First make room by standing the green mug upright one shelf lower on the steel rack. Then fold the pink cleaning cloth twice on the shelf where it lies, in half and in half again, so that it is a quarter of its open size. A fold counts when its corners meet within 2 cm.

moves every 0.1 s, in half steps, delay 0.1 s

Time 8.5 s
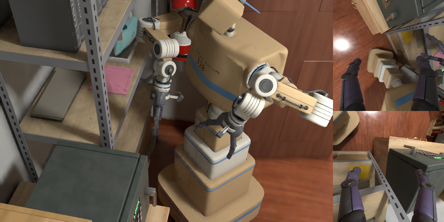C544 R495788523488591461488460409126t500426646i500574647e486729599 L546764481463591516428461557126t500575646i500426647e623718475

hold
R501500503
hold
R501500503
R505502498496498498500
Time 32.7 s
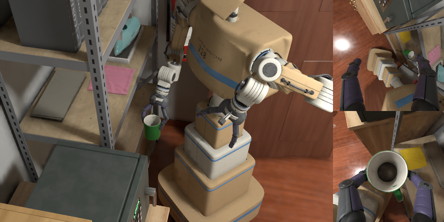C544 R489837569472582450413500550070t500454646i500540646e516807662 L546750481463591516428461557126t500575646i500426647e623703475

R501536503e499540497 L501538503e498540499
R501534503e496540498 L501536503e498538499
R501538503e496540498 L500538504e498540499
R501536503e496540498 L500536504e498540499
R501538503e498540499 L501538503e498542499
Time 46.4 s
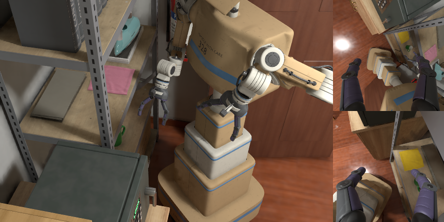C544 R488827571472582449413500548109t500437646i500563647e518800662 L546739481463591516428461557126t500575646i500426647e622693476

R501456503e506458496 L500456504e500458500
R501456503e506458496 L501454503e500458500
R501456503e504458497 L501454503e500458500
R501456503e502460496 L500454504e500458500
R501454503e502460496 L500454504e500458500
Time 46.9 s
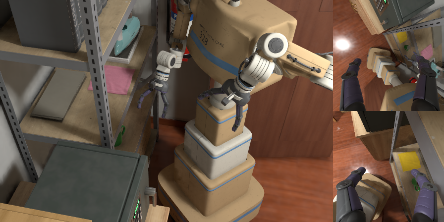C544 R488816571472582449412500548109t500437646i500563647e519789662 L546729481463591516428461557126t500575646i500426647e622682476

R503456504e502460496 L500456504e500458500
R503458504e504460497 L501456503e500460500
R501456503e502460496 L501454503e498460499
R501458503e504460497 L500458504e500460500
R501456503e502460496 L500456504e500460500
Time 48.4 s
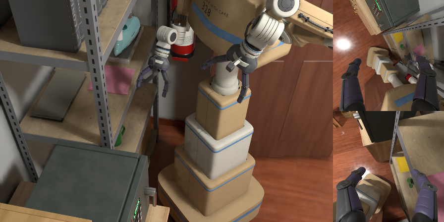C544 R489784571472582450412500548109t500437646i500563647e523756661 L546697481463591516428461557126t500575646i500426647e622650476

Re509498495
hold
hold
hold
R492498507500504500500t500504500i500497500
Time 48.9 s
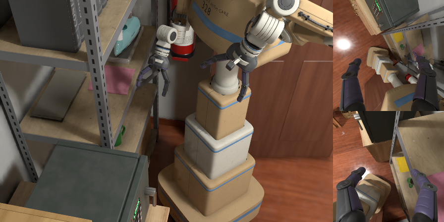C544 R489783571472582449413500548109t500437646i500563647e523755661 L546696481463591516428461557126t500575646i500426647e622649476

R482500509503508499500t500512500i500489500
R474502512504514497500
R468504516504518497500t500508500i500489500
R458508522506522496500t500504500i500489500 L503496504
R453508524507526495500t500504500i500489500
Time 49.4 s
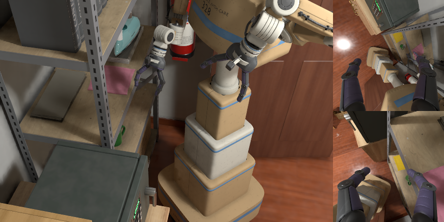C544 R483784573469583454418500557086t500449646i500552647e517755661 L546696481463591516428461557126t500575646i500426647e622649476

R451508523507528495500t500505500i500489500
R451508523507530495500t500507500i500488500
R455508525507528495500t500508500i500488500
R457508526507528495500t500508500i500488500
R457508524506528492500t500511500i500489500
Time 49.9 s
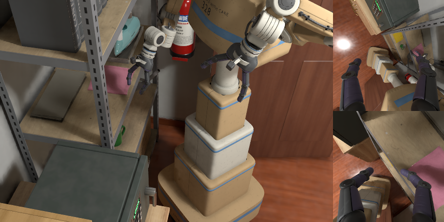C544 R470788580463588469435500576060t500458646i500535647e507752658 L546696481463591516428461557126t500575646i500426647e623649476

R459510525504528491500t500512500i500494500
R461510526504528491500t500512500i500496500
R463508526505528494500t500507498i500487496
R465506525503528493500t500504500i500499500
R468506525504528491500
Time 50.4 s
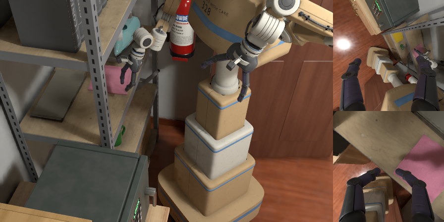C544 R458791586464592483458500591031t500474646i500522646e503751654 L546696481463591516428461557126t500575646i500426647e623649476

R472504522504528491500
R472504522503528490500
R471506524503528490500i500501500
R472508526503528490500
R470508525500528491500
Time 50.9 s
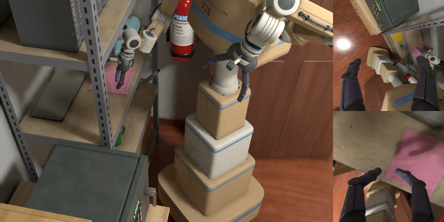C544 R450794592470595495484500599031t500476646i500524647e499749649 L546696481463591516428461557126t500575646i500426647e623649476

R470508525500528491500
R473510523500524491500
R474512521500520491500
R479514516501516494500
R482514514500514496500
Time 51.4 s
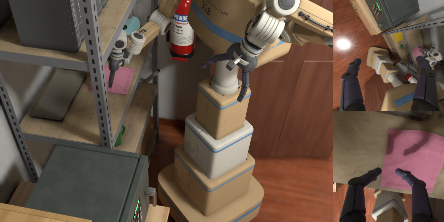C544 R442797598479598501508500600032t500476646i500524647e498747643 L546696481463591516428461557126t500575646i500426647e623649476

R488514512500512496500
R493512510499508497500
R497504505
R500500504500500500500
hold
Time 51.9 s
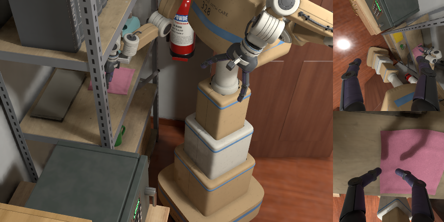C544 R439801600483598503517500599032t500476646i500524647e498747638 L546696481463591516428461557126t500575646i500426647e623649476

hold
R500502504
R501508507
R501512507
R502514505
R503514504
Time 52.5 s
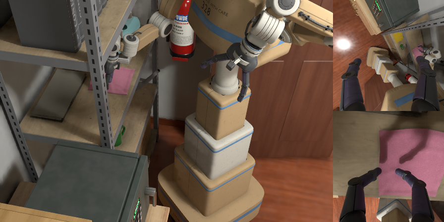C544 R439803601483598503517500599032t500476646i500524647e499747638 L546696481463591516428461557126t500575646i500426647e623649476

R501510503
R501506503
R501504503
R501502503
R501500503
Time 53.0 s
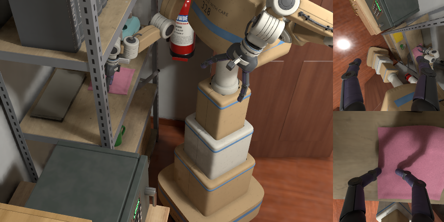C544 R439806601483598503517500599032t500476646i500524647e501747636 L546696481463591516428461557126t500575646i500426647e623649476

hold
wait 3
R500502504
R500504504
hold
hold
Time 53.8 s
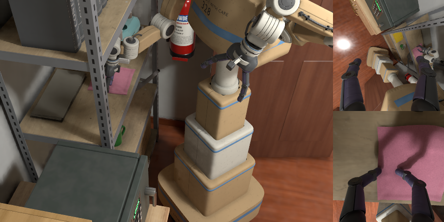C544 R439807601483598503517500599031t500476646i500524647e501747636 L546696481463591516428461557126t500575646i500426647e623649476

hold
Rt500505500i500495500
hold
Rt500505500i500495500
Rt500505500i500495500
Rt500505500i500495500
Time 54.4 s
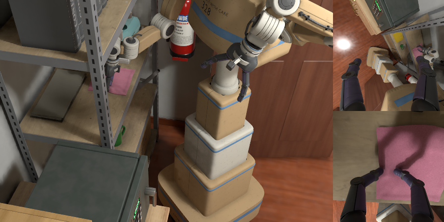C544 R439807601483598503517500599022t500481646i500519646e501747636 L546696481463591516428461557126t500575646i500426647e623649476

Rt500505500i500495500
Rt500505500i500495500
Rt500505500i500496500
Rt500505500i500496500
Rt500505500i500496500
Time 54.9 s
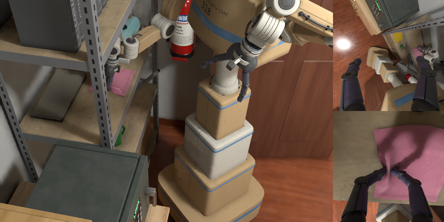C544 R439807601483598503517500599007t500489646i500513646e501747636 L546696481463591516428461557126t500575646i500426647e623649476

Rt500505500i500496500
Rt500505500i500495500
Rt500506500
Rt500504498i500496498
Rt500508496i500489496
Rt500510495i500486494
Ri500487495
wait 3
R503498504
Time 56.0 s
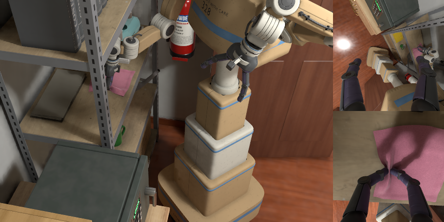C544 R439807601483598503517500599002t500493647i500511647e501747636 L546696481463591516428461557126t500575646i500426647e623649476

R503492504
R503488504
R500484504
R502480505
R502476505
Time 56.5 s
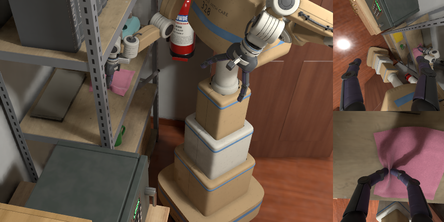C544 R439805601483598503517500599002t500493647i500511647e500747637 L546696481463591516428461557126t500575646i500426647e623649476

R502478510
R502480510
R502484510
R501486507t500509496
hold
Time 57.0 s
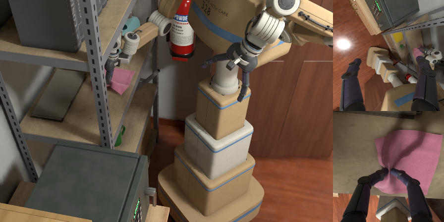C544 R439800603483598503517500599002t500493647i500511647e498747641 L546696481463591516428461557126t500575646i500426647e623649476

hold
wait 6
R502498505
R502498510
R502500514
R504502520
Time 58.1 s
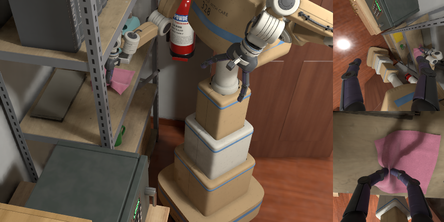C544 R439800603483598503517500599002t500493647i500511647e498747642 L546696481463591516428461557126t500575646i500426647e623649476

R504502524
R505504527
R505504531
R507504532
R507504532
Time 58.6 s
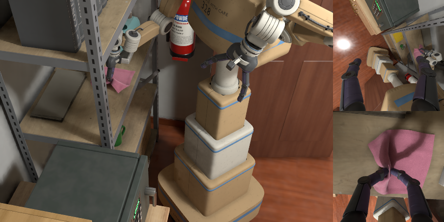C544 R440801610483598503517500599002t500493647i500511647e500749646 L546696481463591516428461557126t500575646i500426647e623649476

R507504532
R505504531
R504502529
R503500526
R504500520
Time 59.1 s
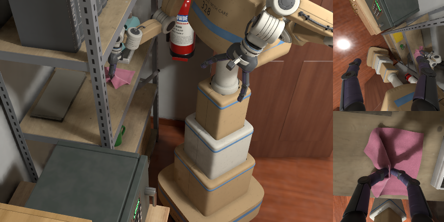C544 R442802617483598503517500599002t500493647i500511647e503751652 L546696481463591516428461557126t500575646i500426647e623649476

R504500515
R502498510
hold
R501498503
hold
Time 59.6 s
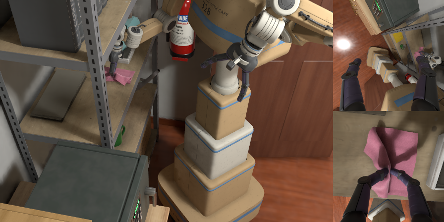C544 R442803620483598503517500599002t500493647i500511647e504751654 L546696481463591516428461557126t500575646i500426647e623649476

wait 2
R503498508
R503498512
R503498517
R504498520
R503498521
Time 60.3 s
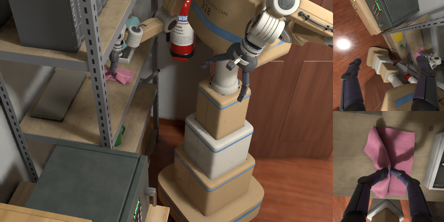C544 R443803623483598503517500599002t500493647i500511647e505752655 L546696481463591516428461557126t500575646i500426647e623649476

R505500522
R505500522
R504498520
R503498517
R504498515
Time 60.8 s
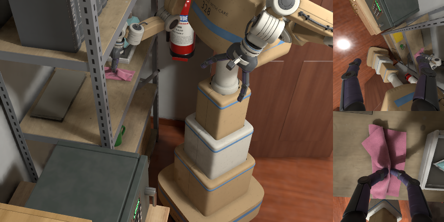C544 R443803628483598503517500599002t500493647i500511647e507752658 L546696481463591516428461557126t500575646i500426647e623649476

R502498510
hold
R501498503
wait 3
Rt500507497i500489496
R501496503t500497498i500498498
R502492501t500487499i500509499
R502486501t500484500i500513500
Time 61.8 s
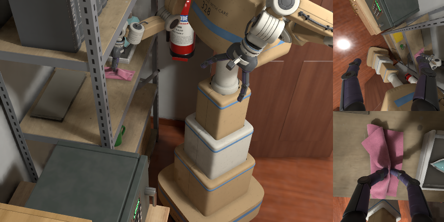C544 R444803629483598503517500599002t500493647i500511647e507752659 L546696481463591516428461557126t500575646i500426647e623649476

R501480503t500486501i500513501
R500476500t500494500i500507500
R499476497i500502500
R499476497
R501480498
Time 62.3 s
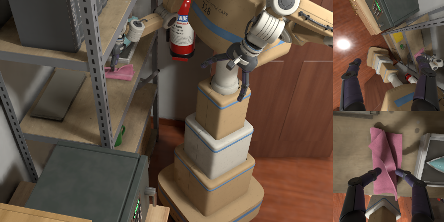C544 R443798629483598503517500599032t500476646i500524646e504751662 L546696481463591516428461557126t500575646i500426647e623649476

R503484499
R502490501
hold
hold
hold
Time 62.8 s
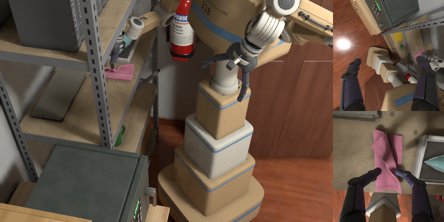C544 R443795628483598503517500599031t500476646i500524646e502750664 L546696481463591516428461557126t500575646i500426647e623649476

hold
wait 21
R500498500505496498500t500503500i500497500
R498498499512492499500t500504499i500494498
R495498497519488498500t500515495i500479492
R495498497521484497500t500505499i500492498
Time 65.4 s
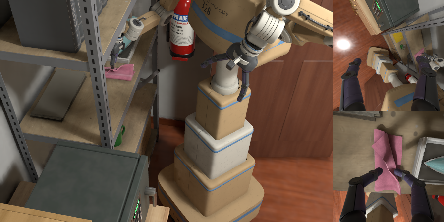C544 R443795628483598509513493599024t500479645i500519645e500749664 L546696481463591516428461557126t500575646i500426647e623649476

R495498496524482496500t500513495i500481493
R495498496524482496500t500493503i500510505
R495496496524480496500
R497498496524480496500i500514505
R497498496524482496500
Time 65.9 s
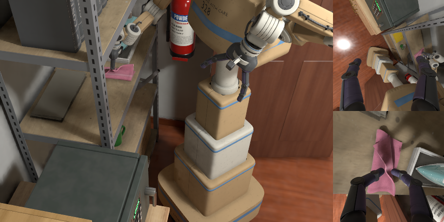C544 R441795626484595527497472596015t500483645i500514645e491745661 L546696481463591516428461557126t500575646i500426647e623649476

R495498496524482496500
R495500496526482497500
R497500496523482498500
R497500496523482498500
R496502498524482496500
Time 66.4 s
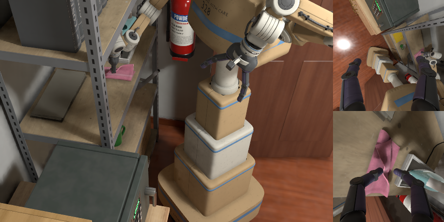C544 R440795625479585548478448583024t500479646i500520647e486741655 L546696481463591516428461557126t500575646i500426647e623649476

R497508501520486496500
R496514503512488497500
R496518509506494501500
R498520514502498501500
R497514516
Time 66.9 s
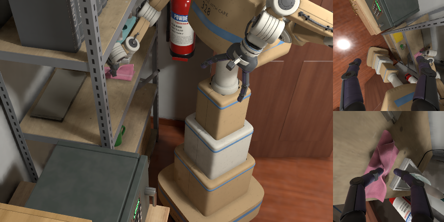C544 R438799626476578557469438572024t500479646i500520647e485740649 L546696481463591516428461557126t500575646i500426647e623649476

R497506516
R498502514
R498500513
hold
R500498504
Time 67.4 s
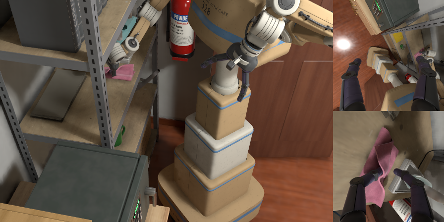C544 R437801629476578557469438572024t500479646i500520647e486741651 L546696481463591516428461557126t500575646i500426647e623649476

hold
hold
R501498503496500498500t500505500i500495500
R501500503491500496500
R501500503488500497500t500505500i500495500
R503502504490500497500t500505500i500495500
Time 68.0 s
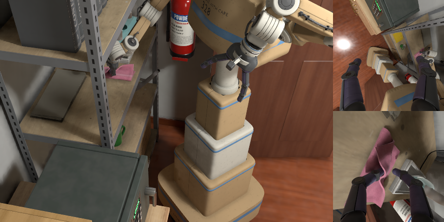C544 R437801629477581554468442575016t500484646i500516647e486742652 L546696481463591516428461557126t500575646i500426647e623649476

R502502501491500496500t500505500i500495500
R502500501491500496500t500505500i500495500
R502500501491500496500t500505500i500495500
R501500503490500497500t500505500i500494500
R502502501490500497500t500505500i500494500
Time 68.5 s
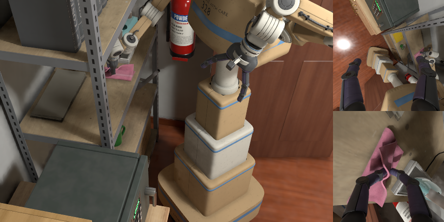C544 R438802628481587546466450579003t500491646i500510647e488743654 L546696481463591516428461557126t500575646i500426647e623649476

R501502503493500497500t500506499i500493499
Rt500505499i500494499
R501498503498500499500t500507497i500491496
Rt500510495i500485493
Rt500511495
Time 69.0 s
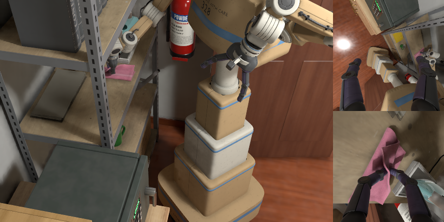C544 R437803628482589542465454582001t500492648i500509648e490744655 L546696481463591516428461557126t500575646i500426647e623649476

hold
hold
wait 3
R502496505496506500500
R500494509489510499500
R498492513485516499500
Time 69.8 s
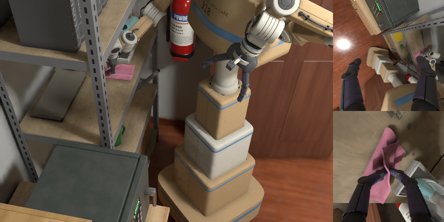C544 R438803629484590540467456584000t500492647i500509648e490745655 L546696481463591516428461557126t500575646i500426647e623649476

R498490514480520499500
R499492515479522498500
R499492515478522500500
R499496515479522503500
R500496513479522503500
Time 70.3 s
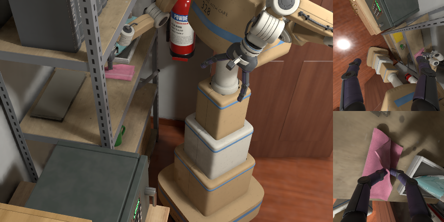C544 R437801632490596524484474595000t500492647i500509648e494747657 L546696481463591516428461557126t500575646i500426647e623649476

R501496512478522505500
R500498513479522506500
R500500513481522507500
R502500514482522509500
R503500512482524509500
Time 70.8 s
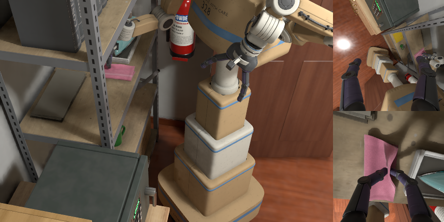C544 R437801634489599508504492600000t500492647i500509648e501750657 L546696481463591516428461557126t500575646i500426647e623649476

R503502512484524510500
R502504510489518508500
R501502507493514505500
R502502505496508503500
R503500504
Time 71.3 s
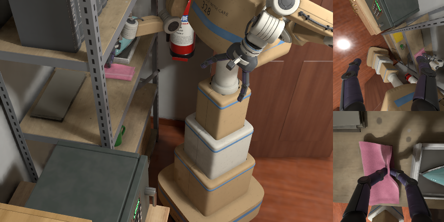C544 R437802636482598498523507597000t500492647i500509648e508753654 L546696481463591516428461557126t500575646i500426647e623649476

hold
hold
R501496503502500501500t500510496
R503496504504500500500t500504497i500492496
R502496505505500498500t500493498i500505498
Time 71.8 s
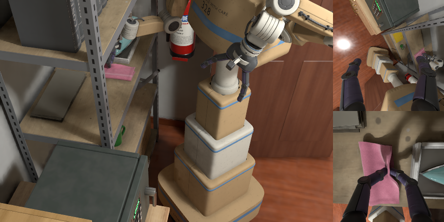C544 R437802636482598499524506597000t500492647i500509648e509753655 L546696481463591516428461557126t500575646i500426647e623649476

R502496505505500498500t500486499i500513499
R501492503508498497500t500486500i500515500
R502488501512494497500i500511500
R503482499512484497500t500497500i500505500
R505474498510474498500i500501500
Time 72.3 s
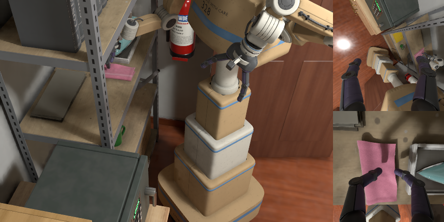C544 R438801637483598507520496598029t500477646i500522647e505751660 L546696481463591516428461557126t500575646i500426647e623649476

R505472494507468499500
R506476492507468499500
R505482489505466498500
R505488489503466499500
R507492490503466499500
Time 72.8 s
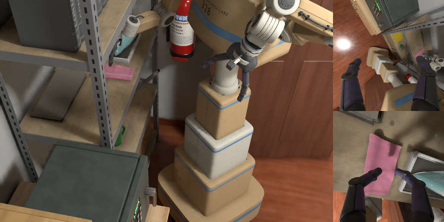C544 R438795635482598509494489599029t500477646i500523647e502750664 L546696481463591516428461557126t500575646i500426647e623649476

R507496490501466498500
R505496489499466497500
R504496491498466499500
R504496491497466501500
R504498491496468498500
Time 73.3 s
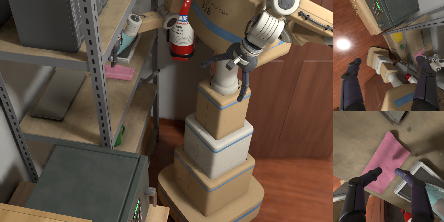C544 R440794631481598503458489590029t500477646i500523647e505752662 L546696481463591516428461557126t500575646i500426647e623649476

R504498491496466498500
R504498491496466498500
R503498493496468498500
R503498493496468498500
R503498493496466498500
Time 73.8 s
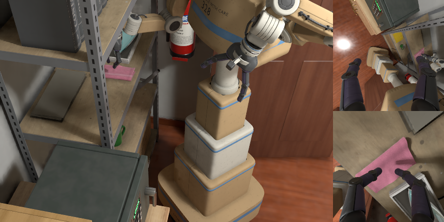C544 R440794627483598494432493573029t500477646i500523647e510753656 L546696481463591516428461557126t500575646i500426647e623649476

R504498495496466498500
R504500495496466498500
R503502495497466496500
R503504495499466497500
R502506496499468497500
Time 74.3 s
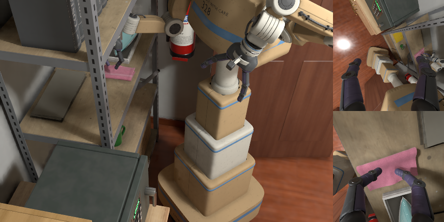C544 R441795625489598486412497547029t500477646i500523647e511753649 L546696481463591516428461557126t500575646i500426647e623649476

R502506496497472496500
R503504499499476497500
R502502501499482497500
R500500500499488497500
R502500501
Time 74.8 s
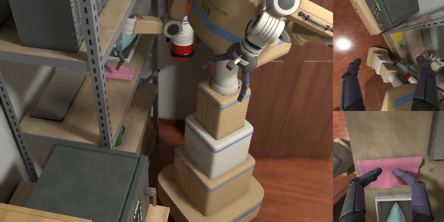C544 R442797624495598483403500526029t500477646i500523647e510752645 L546696481463591516428461557126t500575646i500426647e623649476

R501500503500498500500
R501498503
hold
Rt500494500i500506500
R501500503t500483500i500518500
R501502503500498500500t500472500i500529500
R500506500501496503500t500467500i500534500
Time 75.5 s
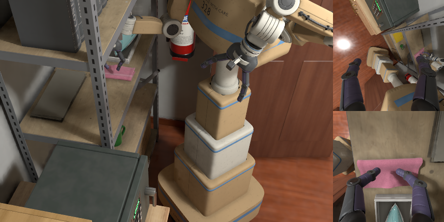C544 R442797624496599483403500524043t500470646i500529647e510752644 L546696481463591516428461557126t500575646i500426647e623649476

R498508499501496503500
R500512500499494502500
R500514500499494502500
R500514500501496503500
R500514500501496503500
